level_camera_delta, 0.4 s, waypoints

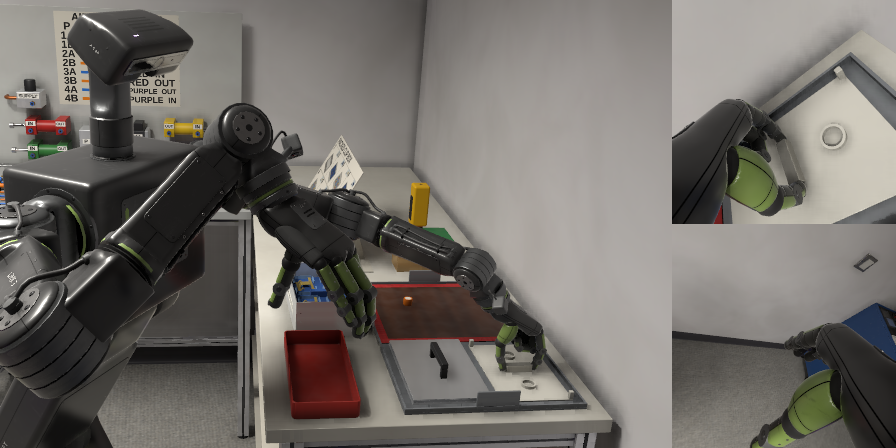R -1 391 818, 0 100 0, 91 0 -41, 96, tips 15 -12 123, 21 106 124, 4 106 125, -13 107 122, -28 104 102. L 392 732 1325, 0 100 0, -99 0 -13, 29, tips 15 -17 124, 15 -79 125, 6 -44 70, -10 -40 62, -21 -39 56. Base. Camera 754, 2 33 94, 100 -5 0

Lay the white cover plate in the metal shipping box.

R500500500t500500500 L501487499500500500485t501483497i501518497m500500495r500499495l500499497 B500500500
